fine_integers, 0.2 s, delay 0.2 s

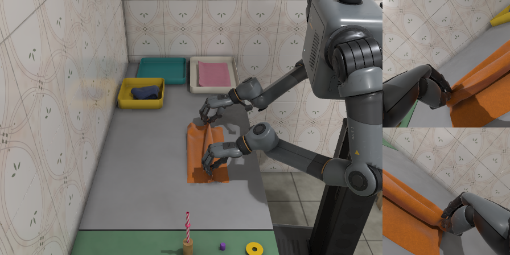R 442 -165 869, 34 3 -94, 93 11 34, 0, tips 17 43 122, 24 58 124, 6 57 124, -13 52 121. L 414 114 870, 34 4 -94, -93 -11 -34, 0, tips 17 -43 121, 24 -56 124, 6 -54 124, -13 -50 121. Base. Camera 380 1099 1734, 8 -81 -58, -99 -10 0
44213,-16544,86924,19112,21560,3737,0,1694,4347,12152,2445,5753,12443,560,5674,12353,-1305,5243,12124,41403,11437,87015,-21413,18967,-3403,0,1663,-4303,12112,2435,-5641,12411,560,-5382,12381,-1285,-5016,12083,0,0,0

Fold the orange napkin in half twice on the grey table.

45564,-16347,90013,19449,21913,3244,0,2035,6568,11050,2340,4103,11729,560,5120,12097,-1313,5237,12125,42613,11806,89930,-21779,19293,-2900,0,2067,-6423,11098,2343,-4035,11722,560,-4674,12051,-1298,-5058,12083,2,-1,0
